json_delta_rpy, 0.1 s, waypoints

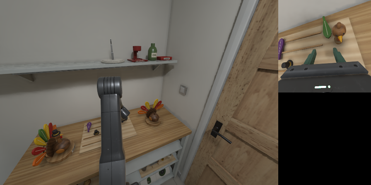R 658 -119 928, 61 14 -78, -5 -98 -22, 58. Base. Camera -83 -35 1569, 84 -34 -42, -37 -93 0

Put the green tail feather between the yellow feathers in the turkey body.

{"arm": {"position": {"x": 44.9, "y": 32.4, "z": 15.8}, "rotation": {"roll": 5.6, "pitch": 9.7, "yaw": 10.5}, "grip": 0.49}, "base": {"forward": 0.0, "left": 0.2, "turn_left": 0.0}}
